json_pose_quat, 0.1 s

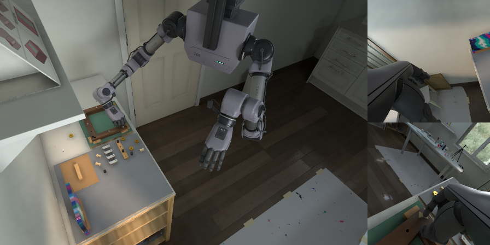R 328 -414 57, 1 6 -100, 13 99 6, 7, tips 15 31 124, 22 62 125, 5 43 74, -11 40 66, -27 38 59. L 520 208 436, 0 0 -100, -100 0 0, 96, tips 15 12 123, 26 -105 124, 5 -106 125, -16 -106 122, -40 -102 103. Base. Camera 1032 306 1142, -63 -26 -73, -46 88 8
{"right": {"position": [0.328, -0.414, 0.057], "rotation": [0.002, 0.066, 0.997, 0.029], "gripper": 0.007, "thumb": [0.015, 0.031, 0.124], "index": [0.022, 0.062, 0.125], "middle": [0.005, 0.043, 0.074], "ring": [-0.011, 0.040, 0.066], "little": [-0.027, 0.038, 0.059]}, "left": {"position": [0.520, 0.208, 0.436], "rotation": [0.000, -0.707, 0.707, 0.000], "gripper": 0.096, "thumb": [0.015, 0.012, 0.123], "index": [0.026, -0.105, 0.124], "middle": [0.005, -0.106, 0.125], "ring": [-0.016, -0.106, 0.122], "little": [-0.040, -0.102, 0.103]}, "base": [0.000, 0.000, 0.000]}

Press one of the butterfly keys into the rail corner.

{"right": {"position": [0.328, -0.411, 0.063], "rotation": [0.002, 0.071, 0.997, 0.027], "index": [0.022, 0.062, 0.126], "little": [-0.027, 0.037, 0.058]}, "left": {"position": [0.520, 0.209, 0.436]}}
